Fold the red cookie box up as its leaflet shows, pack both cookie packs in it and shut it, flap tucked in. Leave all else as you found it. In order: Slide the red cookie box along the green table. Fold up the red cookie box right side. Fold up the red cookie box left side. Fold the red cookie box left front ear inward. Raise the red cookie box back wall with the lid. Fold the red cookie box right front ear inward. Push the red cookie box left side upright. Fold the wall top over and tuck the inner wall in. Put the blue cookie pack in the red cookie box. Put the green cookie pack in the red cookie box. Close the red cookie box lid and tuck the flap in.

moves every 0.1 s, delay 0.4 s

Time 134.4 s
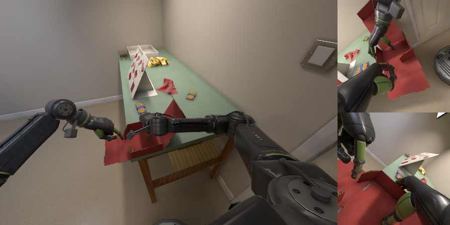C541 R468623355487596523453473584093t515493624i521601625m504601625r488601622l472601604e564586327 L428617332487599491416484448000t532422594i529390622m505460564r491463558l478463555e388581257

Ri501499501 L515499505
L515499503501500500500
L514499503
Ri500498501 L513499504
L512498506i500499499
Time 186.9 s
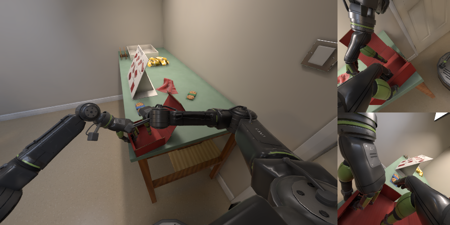C541 R470612355487596524453472584096t515488623i521606624m504606625r487607622l472604603e564581328 L452623335500600500405500468003t517457623i519438625m503440624r488443618l473442609e397585264

R514493470497494498500
R511496476498495498500
R507497484498497499500
R503499492
R501499497
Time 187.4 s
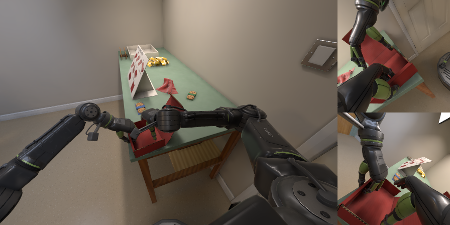C541 R475608343487597521447475581096t515488623i521605625m504606625r487607622l472604602e571578327 L452622335500600500405500468003t519458623i524439625m503441624r489443618l473442609e397585264

Lt498470483m501509496
R500499499500499500500
hold
hold
hold
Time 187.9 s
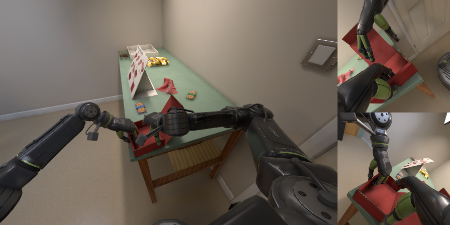C541 R480606334487598517442479579096t515488623i521605625m504606625r487607622l472604602e574577326 L452622335500600500405500468003t518457623i524438625m503441624r488442618l473442609e397585264

Rt517509502i500506497m500504500r500501500
Rt548539497i502517492m500517497r499508497l499502499
Rt560569479i504532480m500530490r498516493l496506496
Rt539589459i505533477m501538481r497524488l492513490 Li496521491m501510496r500502500
Rt499581455i504523480m501526484r496525484l490514487
Rt481551470i502510489m501514489l492513487
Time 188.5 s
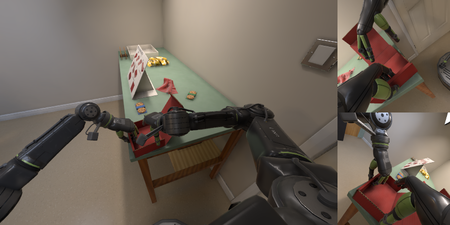C541 R480606334487598517441479578096t524492624i521606624m504608626r487607622l472604602e574577326 L452622335500600500405500468003t518457623i524438625m503441624r488442618l473442609e397585264

Rt482521489i501503496m500507493r498510491l496505494
Rt489505500i501499501m500496503r499505495
Rt493495509i502490509m500455521r501479513l500493505
Rt488487514i503483513m500404505r505423513l505457515
Rt481481515i502480514m501399459r507398476l514425494 Lt498470484i498522490m501511495
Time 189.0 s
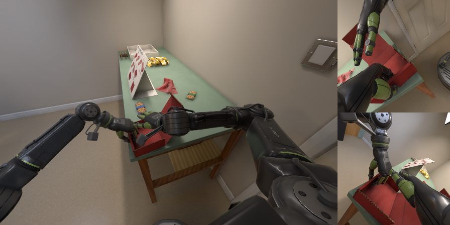C541 R480606334487598517441479578032t564598577i527641600m505649606r483638604l462619590e574577326 L452622335500600500405500468003t517457623i522438625m503440624r488442618l473442609e397585264

Rt478484509i501484509m501437440r506424442l516429459
Rt486490504i500492504r503471445l518465449
Rt492496501i500498501l507494470
Rt499497501i500500499m500500495l500500490
R500499498i500499500r500500498l500500498
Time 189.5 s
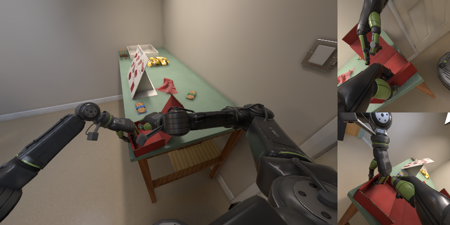C541 R480606334487598517441479578000t548589591i529621617m505558611r487567615l460572606e574577326 L452622335500600500405500468003t517457623i521438625m503440624r488442618l473442609e397585264

R501499493500499499500t501498500i500501499l500500498
R503500487500497499500
R505501479499495499500i501504498l500500499
R506503475499493499500t499500500l500501499
R503504477499493499500
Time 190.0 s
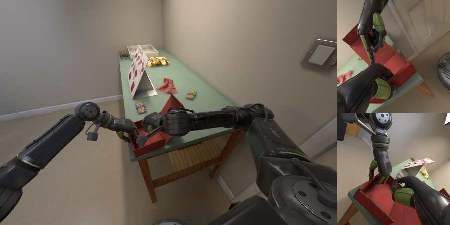C541 R480606334487598517441479578000t533578595i528607624m505540564r490537559l478537556e574577326 L452622335500600500405500468003t517457623i520438625m503440624r488442618l473442609e397585264

R499504482498493499500
R492503486498492498500e496498502
R486504490498491498500
R483504491498493498500
R483504491499495499500 Lt498470483r500501500
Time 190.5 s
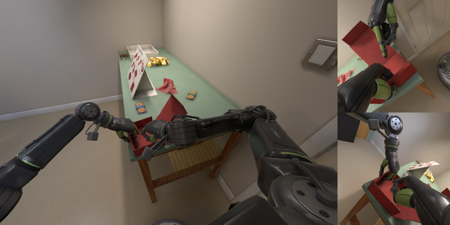C541 R482608324488598514434481572000t533578595i528606624m505540564r490537559l478537555e576578325 L452622335500600500405500468003t516457623i520438625m503440624r488442618l473442609e397585264

R485504493500497500500
R488506495
R491506497
R494505498
R497502499500500500500
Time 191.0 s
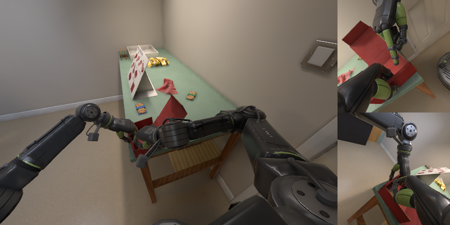C541 R475611318489599509423486563000t532578595i528606624m505540564r490537559l478538555e570580327 L452623335500600500405500468003t516457623i520438625m503440624r488442619l473442609e397586264

hold
hold
R502500501
R504501503
R504501504
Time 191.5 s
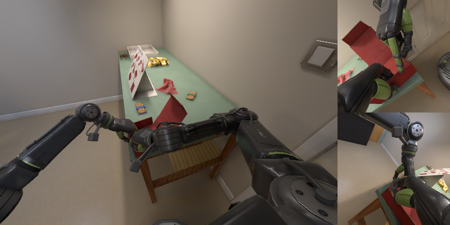C541 R471614317489599509423486563000t532578595i528606624m505540564r490537559l478538555e565582327 L452623335500600500405500468003t516457623i520438625m503440624r488442619l473442609e397586264

R503501504
R502500502
hold
hold
R500500499
R500501499
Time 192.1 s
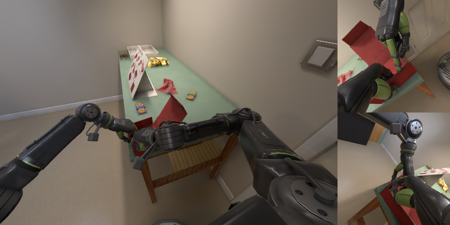C541 R472615319489599509423486562000t532578595i528606624m505540564r490537559l478538555e568582327 L452623335500600500405500468003t516457623i520438625m503440624r488442619l473442609e397586264

R500503499i500503498
R500504499i500504498
R500505499i500504497
R501506499i500504497 Lt497470483i500523490m502512494
R501506499i500504496
R501506500
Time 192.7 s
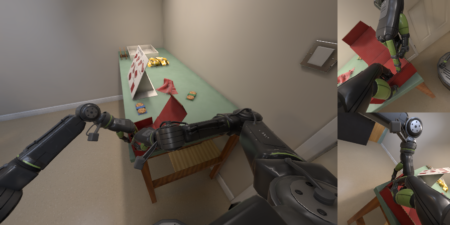C541 R473616319489599509423485562000t532578595i529607624m505540564r490537559l478538555e568583327 L452623335500600500405500468003t516457623i520438625m503440624r488442619l473442609e397586264

Ri499502496 Lt496469482i495521491m500511495
R501504500i499501497
Ri499503497
Ri498500499
R500501500i498499500
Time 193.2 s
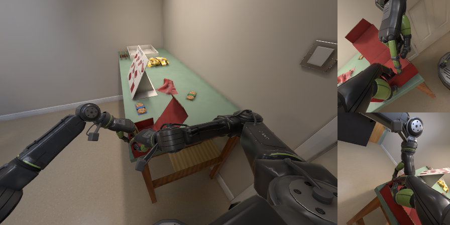C541 R473617319487599510423484562000t532578595i530612620m505540564r490537559l478538555e569584326 L452623336500600500405500468003t517458623i527439625m506441624r488441619l473442609e397586264

Ri497498502
Ri497497502
R501498499i497497503 Lt497468482i494522490
R501495499i498496503
R500493499i498496503
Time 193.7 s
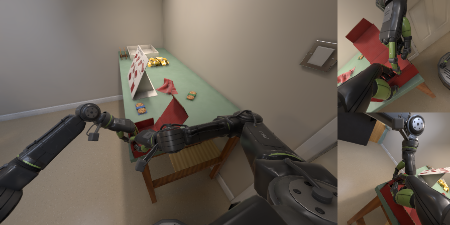C541 R473618319488599509423485562000t532578595i530614616m505540564r490537559l478538555e569584326 L452623336500600500405500468003t517458623i526439625m505440624r488441619l473442609e397586264

R499492498i500495503 Lt498465481i490518491m500509496l501502499
R499492497499502499500i501498502e493493505
R499492496497504498500i501500501 Lt500465481l502503499
R498492495495506496500
R496492495494509494500
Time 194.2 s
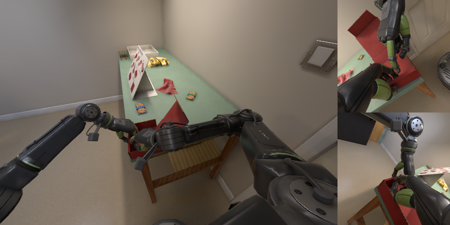C541 R473616319489599509423486563000t532578595i527610620m505540564r490537559l478538555e569583326 L452623335500600500405500468003t516461624i530444624m505441624r488440619l473440609e397586264

R495493494493511493500 Lt502466481l503502499
R495493494491512493500
R496493493491513493500
R496493493491513493500 Lt503466481i495520490l501500499
R496494493492511493500e477488504
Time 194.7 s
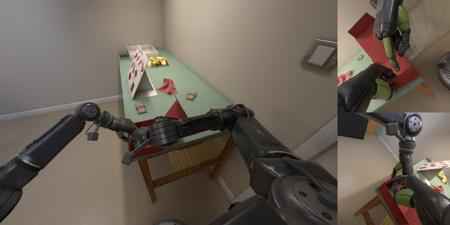C541 R472612317496600502430496572000t532578595i528610622m505540564r490537559l478538555e561580329 L452622335500600500405500468003t514460624i525442624m505441624r488440619l473440609e397585264

R497495494493510494500e483482504
R498496496495507496500e489484503 Ll500499500
R499497497497505497500
Lt504466481
Re500496500
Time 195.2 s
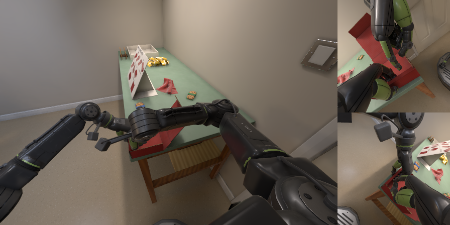C541 R470608313508599485449517585000t532578595i528610622m505540564r490537559l478538555e547576331 L452622335500600500405500468003t514459623i525442624m505441624r488440619l475439608e397585264

Lt505466481i495521489m500510495l498499500
hold
Li496520490r501504499
Lt507466481i499518492
hold
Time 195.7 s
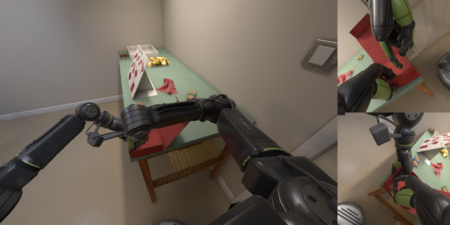C541 R470608312510598480456522587000t532578595i528610622m505540564r490537559l478538555e544572332 L452623335500600500405500468003t514459623i525442624m505440624r488439620l474438608e397586264

L501501499
L501502499t508466481i502516493
L501505499
L501507500
L501508499t508466481i501518492
